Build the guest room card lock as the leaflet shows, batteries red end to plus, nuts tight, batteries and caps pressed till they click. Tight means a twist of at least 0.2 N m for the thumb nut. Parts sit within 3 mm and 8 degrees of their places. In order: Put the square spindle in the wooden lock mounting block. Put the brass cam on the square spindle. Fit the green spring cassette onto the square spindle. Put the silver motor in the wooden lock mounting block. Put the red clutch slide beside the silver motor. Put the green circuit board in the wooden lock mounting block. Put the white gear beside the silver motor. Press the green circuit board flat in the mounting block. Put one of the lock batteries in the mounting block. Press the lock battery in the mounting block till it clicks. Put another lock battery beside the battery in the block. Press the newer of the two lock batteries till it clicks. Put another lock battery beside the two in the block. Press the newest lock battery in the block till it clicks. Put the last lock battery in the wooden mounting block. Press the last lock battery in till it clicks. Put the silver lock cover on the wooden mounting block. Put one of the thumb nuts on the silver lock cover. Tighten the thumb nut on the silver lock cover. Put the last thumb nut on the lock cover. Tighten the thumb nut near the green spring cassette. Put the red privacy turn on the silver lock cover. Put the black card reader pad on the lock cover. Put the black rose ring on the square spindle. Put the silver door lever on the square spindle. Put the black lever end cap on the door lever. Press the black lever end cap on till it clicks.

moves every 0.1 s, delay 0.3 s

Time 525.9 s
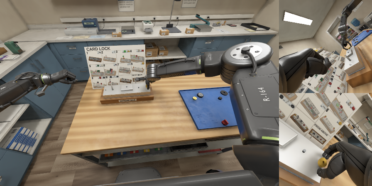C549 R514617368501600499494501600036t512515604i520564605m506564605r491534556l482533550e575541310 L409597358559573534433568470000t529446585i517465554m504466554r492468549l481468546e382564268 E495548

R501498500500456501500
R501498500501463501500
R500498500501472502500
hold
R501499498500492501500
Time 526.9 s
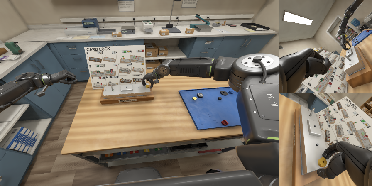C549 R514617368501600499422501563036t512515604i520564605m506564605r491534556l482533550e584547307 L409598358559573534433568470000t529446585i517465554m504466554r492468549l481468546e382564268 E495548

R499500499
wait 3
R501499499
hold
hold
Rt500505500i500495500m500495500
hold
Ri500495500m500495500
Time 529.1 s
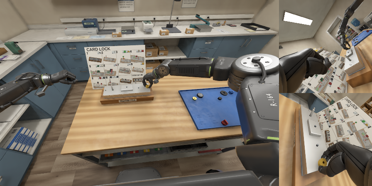C549 R514617368501600499423501563018t512523604i520554605m505553605r491534554l482533548e584547307 L409598358559573534433568470000t529446585i517465554m504466554r492468549l481468546e382564268 E495548

R502499499501520500500e495494501
R502499499501519500500t507527489m501485493r500500498l500500498
R502499499501516500500
R502499499500511500500r500501498l500501498
hold
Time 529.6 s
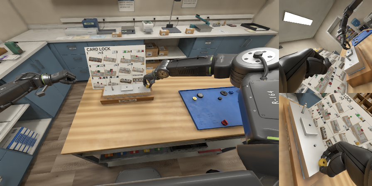C549 R514617368500600499437501577017t509524604i521553605m503553605r492533551l482533545e583543307 L409598358559573534433568470000t529446585i517465554m504466554r492468549l481468546e382564268 E495548

hold
Rt509527489i497484494r500501499l500501499
hold
hold
R501499498500503500500t511527489r500501499
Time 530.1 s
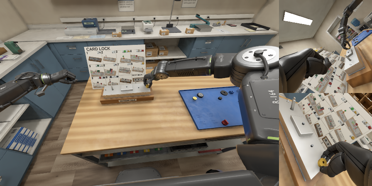C549 R514617368500600499449501586017t509524604i521553605m505553605r492535548l482535543e582542307 L409597358559573534433568470000t529446585i517465554m504466554r492468549l481468546e382564268 E495548

R501499498500506500500
R501500498500510500500
R501500498500513500500
R500500498500515500500
R500499498500515500500t512528488i495484493
R500500498500513500500
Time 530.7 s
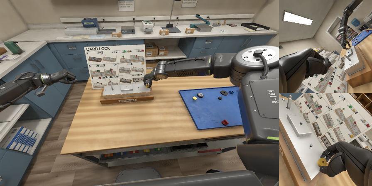C549 R514617368500600499455501589016t509524604i522553605m505553605r492536547l482535542e582542307 L409597357559573534433568470000t529446585i517465554m504466554r492468549l481468546e382564268 E495548

R500500498500510500500
Rt514528488
R500500498500504500500
hold
Rt516528488
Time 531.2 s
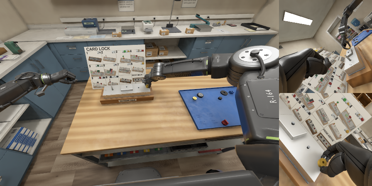C549 R514617368500600500471500596016t508524604i520553605m505552605r492536547l482535542e580543308 L409597358559573534433568470000t529446585i517465554m504466554r492468549l481468546e382564268 E495548

hold
hold
Rt516534483i496480491m499484492
Rt516535482i496479491m499483492
R500500498500503500500t516536481
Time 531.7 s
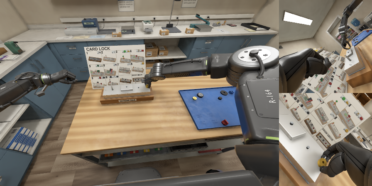C549 R514617368500600500472500596016t509524604i520553605m505552605r492536547l482535542e580543308 L409597358559573534433568470000t529446585i517465554m504466554r492468549l481468546e382564268 E495548

R498499497500506500500i503480492m501488494e493498502
R495499498500509501500t511534482i504479492m502497499e491498503
R493499499500512500500t508529484m501499499
R491499499500513500500t501530484i499479492
R492499499500514500500
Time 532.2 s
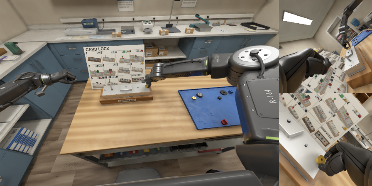C549 R515617368500600500476500597006t516528603i517556606m504537598r492536547l482535542e578542308 L409597358559573534433568470000t529446585i517465554m504466554r492468549l481468546e380564268 E495548

R492499499500512501500
R493499498500509501500t507532484i500476491m500496500
hold
hold
Rt509532483i498474490m501495498
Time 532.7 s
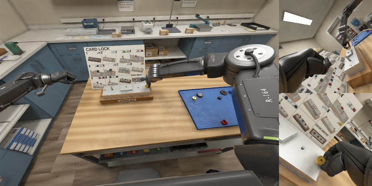C549 R515617368500600500494500600004t510529602i517554605m505537598r492536547l482535542e576542309 L409597358559573534433568470000t529446585i517465554m504466554r492468549l481468546e381564268 E495548

R492499497m501492496
Rt510529484m501491495
Ri497477490m500489494
Rt509526487i498480492m499492496l500500501
Rt507510496i500493497m500505501r500500501
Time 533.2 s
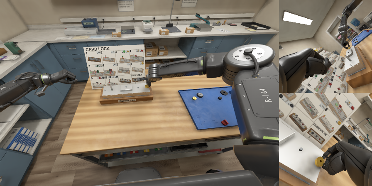C549 R515617368500600500498500600000t507533602i519551606m504540601r492536547l482535542e575542309 L409597357559573534433568470000t529446585i517465554m504466554r492468549l481468546e381564267 E495548

Rt506489502i501509499m501517503r500498506l501498504
Rt506481502i502514499m501522503r500498507l501498506
Rt507479502i501514499m500519502r500499506
Rt509483501i500509500
Rt503494500i500502500r500500502l500500502
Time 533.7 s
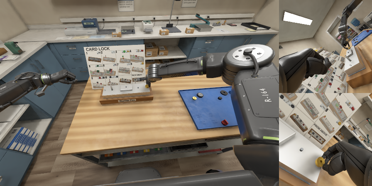C549 R515617368500600500497500600011t505529602i519555605m505550604r492534551l482534545e575542309 L409597357559573534433568470000t529446585i517465554m504466554r492468549l481468546e381564268 E495548

Rt500501500
hold
hold
hold
hold
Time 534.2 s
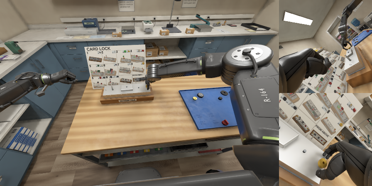C549 R514617368500600500497500600040t513512604i520565605m505564605r492534556l482533550e576542309 L409597358559573534433568470000t529446585i517465554m504466554r492468549l481468546e382564268 E495548

R500499498
R499499497
hold
hold
hold
hold
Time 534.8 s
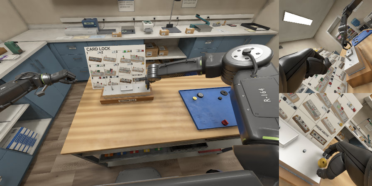C549 R514617368500600500497500600039t513514604i520565605m505564605r492534556l482533550e576542309 L409597358559573534433568470000t529446585i517465554m504466554r492468549l481468546e382564268 E495548

Rt500502500i500498500m500498500
Rt500505500i500496500m500496500
Ri500496500
Rt500504500i500496500m500496500
Rt500503500i500496500m500496500
Rt500503500i500496500m500496500
Rt500503500i500496500m500496500
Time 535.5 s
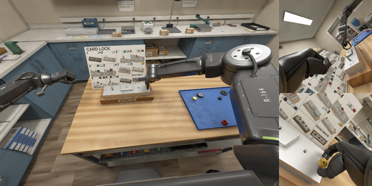C549 R514617368500600500497500600033t513516604i520562605m505562605r492534556l482533550e576542309 L409597358559573534433568470000t529446585i517465554m504466554r492468549l481468546e382564268 E495548

Rt500503500i500496500m500496500
Rt500503500i500496500m500498500
Rt500499500i500499500m500500501
Rt501510497i499496498m500495498r500500499l500500499
Rt502521494i499491497m500490496r500500497l500500498
Rt501520494
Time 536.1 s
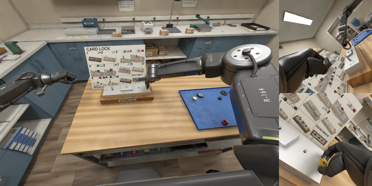C549 R514617368500600500497500600023t513521604i520556605m505556606r492534556l482533550e576542309 L409597358559573534433568470000t529446585i517465554m504466554r492468549l481468546e382564268 E495548

Ri499490497m499490496l501500498
Rm499489496r500500498l501500498
Rr500500498
Rr500500498l500500498
hold
Ri498492498m500490496r500500498l500500498
R502500499500503500500
R502500499500507500500
R502500499500512500500r500501498l500501499
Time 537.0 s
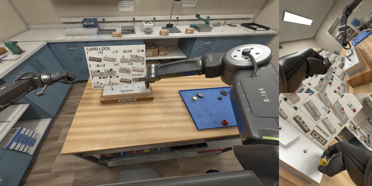C549 R514617368500600500497500600018t514524604i520554605m505555605r492534551l483533546e576542309 L409597358559573534433568470000t529446585i517465554m504466554r492468549l481468546e382564268 E495548

R502500499500514500500
R502500499500515500500t502521492i498490497m500488495l500501499
R502500499500516500500t503524491i498489496m499487494r499501499e486500504
R502499499500513500500t504527489i498487495m499485493l500501499
R502499499500509500500
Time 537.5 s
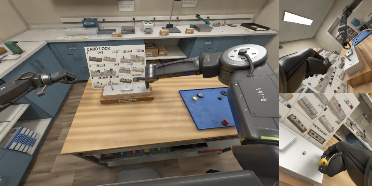C549 R514617368500600500507501600018t512524604i520554605m505555605r492534548l482534544e574543310 L409597358559573534433568470000t529446585i517465554m504466554r492468549l481468546e382564268 E495548

Ri498488496r500501499
Rt506527489
hold
hold
R503500499500503500500
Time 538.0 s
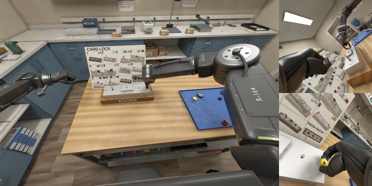C549 R514617368500600499523501597018t510524604i520553605m506555605r491536547l482535543e571543311 L409598358559573534433568470000t529446585i517465554m504466554r492468549l481468546e382564268 E495548

R503500499500507500500t508527489
R503500499500510500500
R503500499500511500500
hold
R503500499
hold
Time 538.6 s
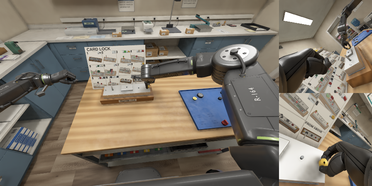C549 R514617368500600499529501596018t511524604i520553605m505555605r492536547l482535543e570543311 L409598358559573534433568470000t529446585i517465554m504466554r492468549l481468546e382564268 E495548

hold
Rt504514496i499494498m500493497
Rt499500500i500499500m500499500
Rt500499500i500501500m500501500
Rt500499500i499502500m500502500
Rt501499500i499502500m500503500
Rt500498500i500502500m500503500
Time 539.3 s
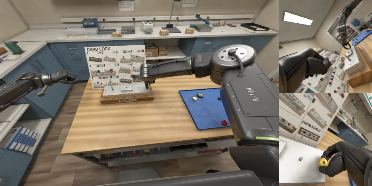C549 R514617368500600499534501594020t510522604i521554605m506555605r492536547l482535543e569543312 L409598358559573534433568470000t529446585i517465554m504466554r492468549l481468546e382564268 E495548

Rt501492500i500508500m500508500r500500502l500499503
Ri500508500m500506500r500499503
Rt501495500i500506500r500498506l500499505
Rt501499500i500502500l500499503
Rr500500503l500500502
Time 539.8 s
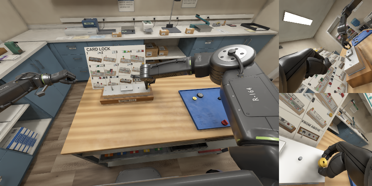C549 R514617368500600499534501594032t511517604i520561605m506562605r492536548l482534544e568544312 L409598358559573534433568470000t529446585i517465554m504466554r492468549l481468546e382564268 E495548

Rr500500502l500500501
Rr500500502l500500501
Rl501499502
hold
Rr500500501
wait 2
R500499499500499500500
R500499499500493500500
R500499499500484500500
R501499499500474500500e517497495
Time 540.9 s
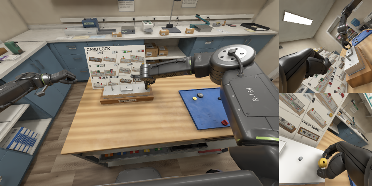C549 R514617368500600499534501594037t512514604i520564605m506564605r492534556l482533550e568543312 L409598358559573534433568470000t529446585i517465554m504466554r492468549l481468546e382564268 E495548

R502499498500466500500e523497493
R502498498500461501500e524497492
R502499498500461501500e523500493
R501499498500467501500
R501499499501475501500
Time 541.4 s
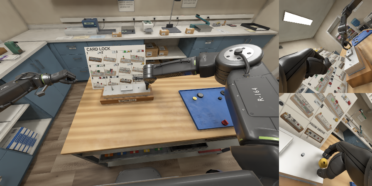C549 R514617368500600499516501599037t512514604i520564605m506564605r492534556l482533550e573542310 L409598358559573534433568470000t529446585i517465554m504466554r492468549l481468546e382564268 E495548

R501500499501485501500
hold
hold
hold
hold
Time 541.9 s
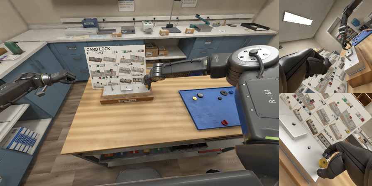C549 R514617368500600500468500595037t512514604i520564605m506564605r492534556l482533550e580542308 L409598358559573534433568470000t529446585i517465554m504466554r492468549l481468546e382564268 E495548

Rt500505500i500495500m500496500
hold
Rt500505500i500495500m500496500
Rt500504500i500495500m500496500
Rt500504500i500495500m500496500
Rt500504500i500495500m500496500
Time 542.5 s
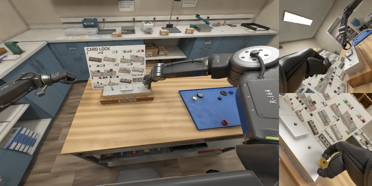C549 R514617368500600500466500594031t512517604i520561605m506561605r492534556l482533550e580543308 L409598358559573534433568470000t529446585i517465554m504466554r492468549l481468546e382564268 E495548

Rt500504500i500495500m500496500
Rt501500500i500499500m499500500
Rt501511497i499495498m500496498r500500499l500500499
Rt502522492i498490496m499491496r500500497l500500498
Rt503529488i498486495m500487494
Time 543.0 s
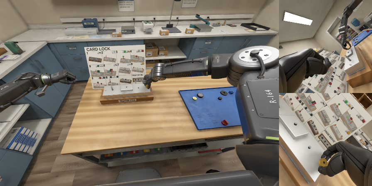C549 R514617368500600500466500594022t513521605i520555606m505556605r492534556l482533550e580543308 L409598358559573534433568470000t529446585i517465554m504466554r492468549l481468546e382564268 E495548

Rl501500498
Ri498485495m500487495r500500498l501500498
Rr500500498
Rt502527489r500500498l500500498
hold
Rr500500498l500500498
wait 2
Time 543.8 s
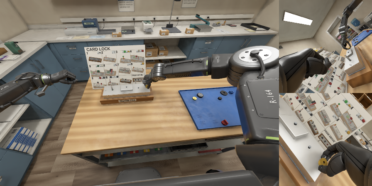C549 R514617368500600500467500594018t513524604i521553605m505555605r492534551l483533546e580543308 L409598358559573534433568470000t529446585i517465554m504466554r492468549l481468546e382564268 E495548

R501499499500505500500r500501498l500501499
R501499499500511500500
R501499499500516500500
R501499499500518500500
R502499499500518500500e488499504
R502499499500519500500
R503499499500519500500
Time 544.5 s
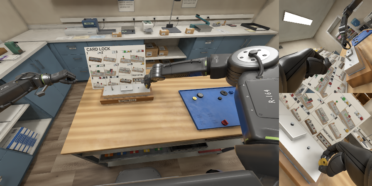C549 R514617368500600500475500597017t512524604i521553605m506555605r492534548l482534544e579543308 L409598358559573534433568470000t529446585i517465554m504466554r492468549l481468546e382564268 E495548

R503499500500518500500t507527489r499501499l500501499
R503500500500513500500
Rt510527489
hold
hold
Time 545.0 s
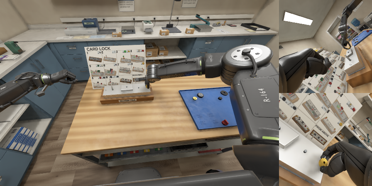C549 R514617368499600500501500600017t508524604i522552605m506555605r492535548l482534543e576542310 L409598358559573534433568470000t529446585i517465554m504466554r492468549l481468546e382564268 E495548

Rt512528489r500501500
hold
R503499499t516527488i496489496
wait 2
Ri497487495
hold
